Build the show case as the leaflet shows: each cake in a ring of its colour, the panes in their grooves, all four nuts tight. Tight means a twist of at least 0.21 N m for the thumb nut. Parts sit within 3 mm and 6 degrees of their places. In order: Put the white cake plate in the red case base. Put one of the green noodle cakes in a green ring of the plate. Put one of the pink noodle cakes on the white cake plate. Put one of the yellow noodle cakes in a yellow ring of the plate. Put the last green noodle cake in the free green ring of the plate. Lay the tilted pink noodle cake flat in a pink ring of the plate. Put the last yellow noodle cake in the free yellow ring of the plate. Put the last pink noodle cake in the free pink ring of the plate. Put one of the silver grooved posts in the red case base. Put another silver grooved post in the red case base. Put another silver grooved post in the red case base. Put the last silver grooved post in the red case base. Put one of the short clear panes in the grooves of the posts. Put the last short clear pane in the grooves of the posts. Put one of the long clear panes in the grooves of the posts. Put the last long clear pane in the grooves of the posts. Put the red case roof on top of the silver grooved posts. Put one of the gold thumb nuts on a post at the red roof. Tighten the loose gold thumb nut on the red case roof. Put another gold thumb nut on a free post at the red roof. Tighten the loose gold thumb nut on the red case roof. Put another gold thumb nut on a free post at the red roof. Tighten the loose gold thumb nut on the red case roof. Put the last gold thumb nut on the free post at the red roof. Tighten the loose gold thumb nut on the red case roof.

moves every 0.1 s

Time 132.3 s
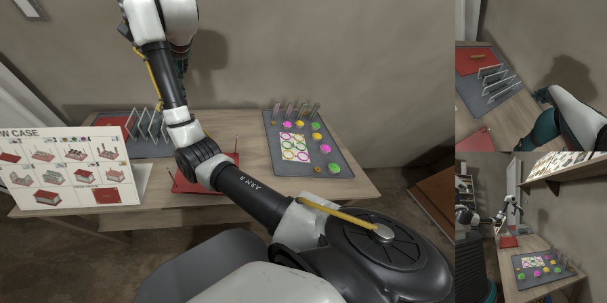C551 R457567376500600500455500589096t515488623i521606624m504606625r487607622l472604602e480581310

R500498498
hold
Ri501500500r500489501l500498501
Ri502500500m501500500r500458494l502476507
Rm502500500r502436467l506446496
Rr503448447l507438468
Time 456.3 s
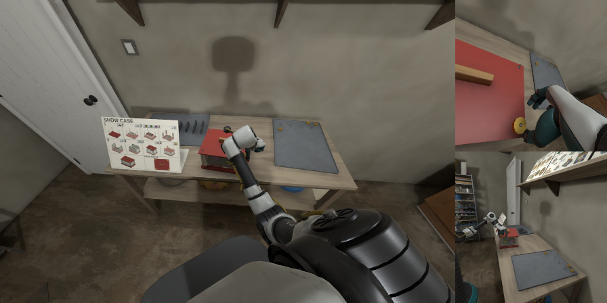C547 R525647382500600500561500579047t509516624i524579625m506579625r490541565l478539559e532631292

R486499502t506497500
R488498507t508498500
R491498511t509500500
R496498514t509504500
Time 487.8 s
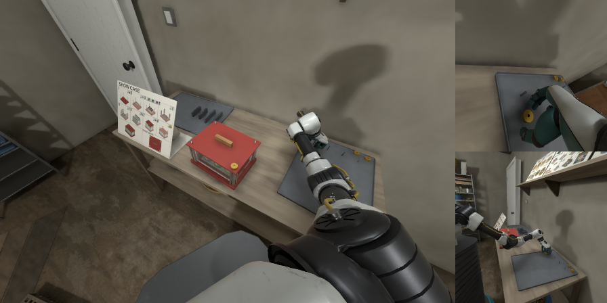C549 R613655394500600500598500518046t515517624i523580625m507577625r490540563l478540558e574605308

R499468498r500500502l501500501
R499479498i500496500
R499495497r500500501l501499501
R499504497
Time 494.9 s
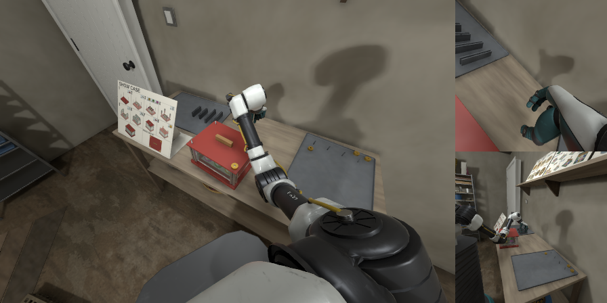C549 R531623403503600497537502593039t515520625i523574626m506574625r490539565l478540557e534614314

R553510494501519499500m500502500r500501501
R553509493501518500500
R553508493501518500500
R552508494501519500500
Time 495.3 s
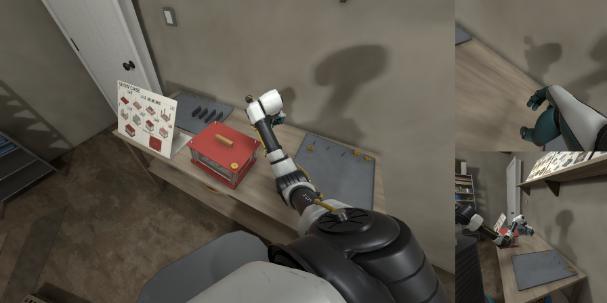C549 R553627401502600498560501580042t515519625i523575626m506575625r490540566l478540558e551614311

R553509494501519500500l501499501
R553508494501518501500
R554508494501518501500
R554508493501517500500
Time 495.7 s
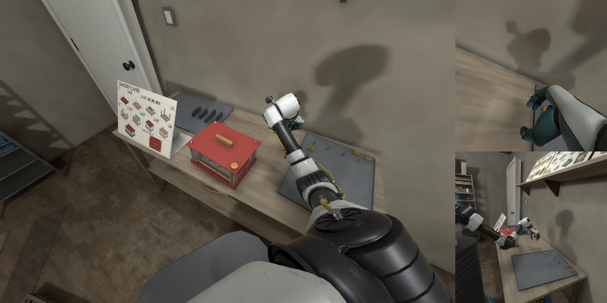C549 R575632399500600499579501561042t515518625i523575626m506575625r490540566l479539559e566611308

R555508492501517500500
R554508491501516500500
R554511491500516500500
R552515492500517500500
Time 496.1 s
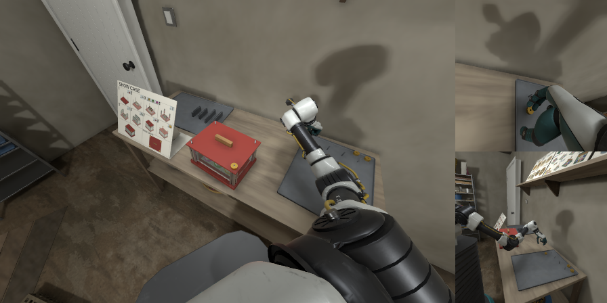C549 R598637396499600499591501541042t515518625i523575626m506575625r490540566l479539559e579604305

R547519494501517499500
R540521496501517499500
R525519497500514499500
R512515498500510499500
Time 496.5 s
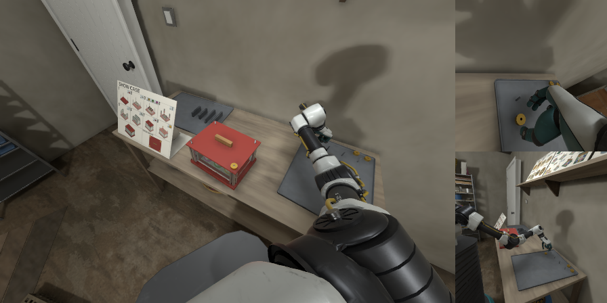C549 R612646394500600500598501520042t515518625i523576626m506575625r490540566l479539559e578603307

R503507498
hold
R499498498500500500500
hold
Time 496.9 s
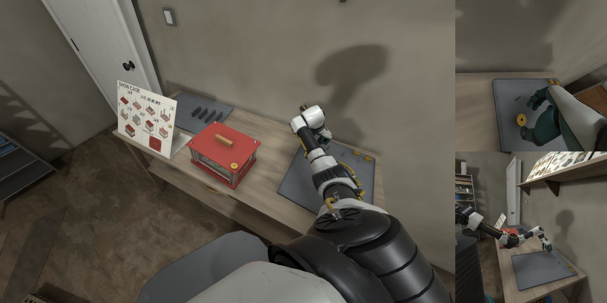C549 R613647394500600500598500518042t515518625i523576626m506575625r490540566l479539559e576603309

hold
R499508499t500501500i500498500m500499500
R499518498
R499522497t500506499i500496499m500497499r500500499l500500499
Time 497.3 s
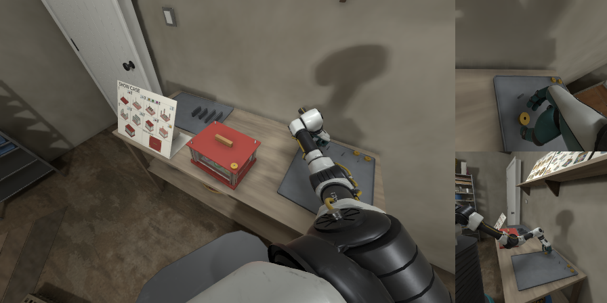C549 R613652394500600500598500518040t515519625i523574626m506574625r490540566l479539559e575604309

R499519498t500501500i500498500m500499500r500501500l500500501
R499510498t500505499i500497499m500498499r500500499l500500499
R499502498t500499500i501500500m500499500r500500501l500500501
hold
